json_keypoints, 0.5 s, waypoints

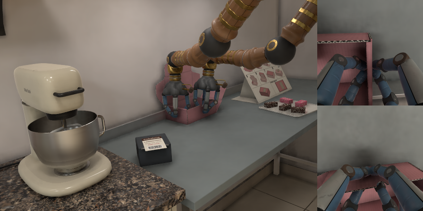R 699 -110 901, 2 21 -98, 71 68 16, 2, tips 0 -9 177, 9 0 178, -1 12 177, -13 0 178. L 779 25 899, 1 7 -100, -70 72 4, 17, tips 0 18 171, 19 -3 170, 3 -19 171, -7 5 174. Base. Camera -216 995 1351, 73 -63 -27, -67 -74 -8
{"right": {"points": [697.4, -134.8, 1018.7, 691.5, -117.4, 899.6, 707.2, -102.3, 903.1], "thumb": [0.0, -9.5, 177.0], "index": [9.4, -0.2, 177.9], "middle": [-1.0, 12.2, 176.7], "ring": [-12.6, 0.4, 177.6]}, "left": {"points": [777.3, 16.5, 1018.7, 765.8, 38.0, 899.8, 791.7, 11.3, 898.3], "thumb": [0.0, 18.1, 170.9], "index": [18.9, -3.0, 170.1], "middle": [2.6, -18.7, 170.6], "ring": [-6.8, 4.9, 174.4]}, "base": [0.0, 0.0, 0.000]}

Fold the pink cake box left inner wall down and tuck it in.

{"right": {"points": [698.8, -134.7, 1014.7, 694.1, -116.7, 895.8, 708.4, -103.1, 898.9], "thumb": [2.0, 13.5, 161.0], "index": [-29.6, 0.7, 143.0], "middle": [8.0, -2.8, 167.7], "ring": [6.3, -11.6, 165.6]}, "left": {"points": [774.2, 12.4, 1023.5, 750.1, 46.2, 905.4, 799.7, -5.1, 902.2], "thumb": [0.0, 34.7, 178.5], "index": [38.3, 0.6, 180.1], "middle": [-0.1, -37.9, 179.8], "ring": [-38.8, -0.3, 178.9]}}
